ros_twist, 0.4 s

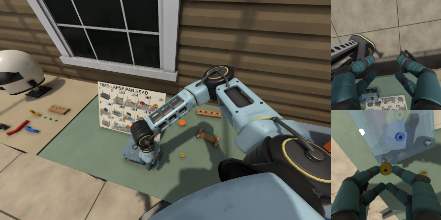R 312 -86 110, -12 -5 -99, 34 -94 1, 18, tips 18 -17 131, 19 17 131, -19 7 128, -19 -8 128. L 236 473 371, 0 0 -100, 82 57 0, 40, tips 19 28 131, 19 -28 131, -19 -28 131, -19 27 131. Base. Head -30 48. Camera 121 -37 675, 58 -34 -74, -50 -87 0

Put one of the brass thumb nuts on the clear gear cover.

right_twist: {linear: {x: -0.002, y: 0.000, z: -0.001}, angular: {x: -0.01, y: 0.00, z: 0.01}}
right_gripper: {position: 0.004}
right_thumb: {thumb_x: 0.000, thumb_y: 0.002, thumb_z: 0.000}
right_index: {index_x: 0.000, index_y: -0.003, index_z: 0.000}
right_middle: {middle_x: 0.000, middle_y: -0.001, middle_z: -0.002}
right_ring: {ring_x: 0.000, ring_y: 0.001, ring_z: -0.002}
left_twist: {linear: {x: 0.000, y: -0.001, z: 0.000}, angular: {x: 0.00, y: 0.00, z: 0.00}}
left_gripper: {position: 0.040}
left_thumb: {thumb_x: 0.000, thumb_y: 0.000, thumb_z: 0.000}
left_index: {index_x: 0.000, index_y: 0.000, index_z: 0.000}
left_middle: {middle_x: 0.000, middle_y: 0.000, middle_z: 0.000}
left_ring: {ring_x: 0.000, ring_y: 0.000, ring_z: 0.000}
cmd_vel: {linear: {x: 0.000, y: 0.000}, angular: {z: 0.000}}
head: {pan: 0.00, tilt: 0.00}
